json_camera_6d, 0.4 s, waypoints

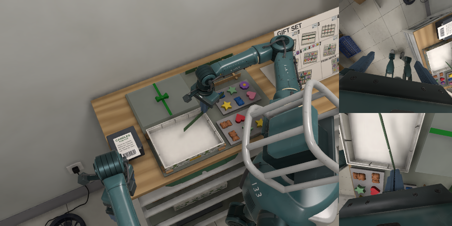R 144 -16 1469, 6 59 81, -72 -54 44, 1. L -129 245 1016, 7 58 81, 26 -80 55, 110. Base. Camera 2147, -7 -58 -81
{"right": {"position": [0.144, -0.016, 1.469], "rotation": [-0.691, 0.608, -0.390, -0.721, -0.535, 0.441], "gripper": 0.001}, "left": {"position": [-0.129, 0.245, 1.016], "rotation": [-0.963, -0.175, 0.206, 0.262, -0.796, 0.545], "gripper": 0.110}, "base": [0.000, 0.000, 0.000]}

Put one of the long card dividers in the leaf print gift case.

{"right": {"position": [0.065, 0.037, 1.447], "rotation": [-0.895, 0.381, -0.231, -0.444, -0.713, 0.543], "gripper": 0.000}, "left": {"position": [-0.128, 0.245, 1.015], "rotation": [-0.963, -0.175, 0.206, 0.262, -0.797, 0.545], "gripper": 0.110}, "base": [0.000, 0.000, 0.000]}
